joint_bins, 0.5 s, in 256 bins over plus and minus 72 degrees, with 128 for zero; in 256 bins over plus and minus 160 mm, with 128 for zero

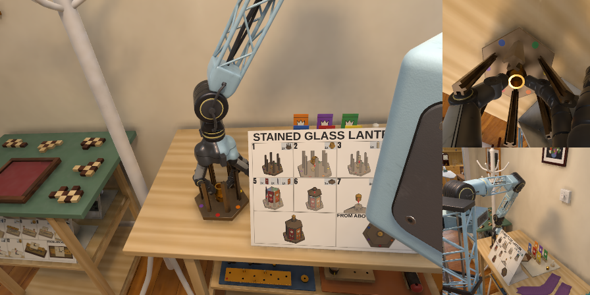R joints 26 87 33 90 95 -30 -15, 699 -2 71, 2 5 -100, -26 -96 -5, 24, tips 0 -24 176, 30 116 164, 0 23 178, -30 111 168. Torso joints 884. Camera 143 308 680, 69 -42 -60, -59 -79 -13

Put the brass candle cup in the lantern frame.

127 129 127 127 127 128 130 14 128 128 128 128 128 128 128 128 128 128 128 128 128
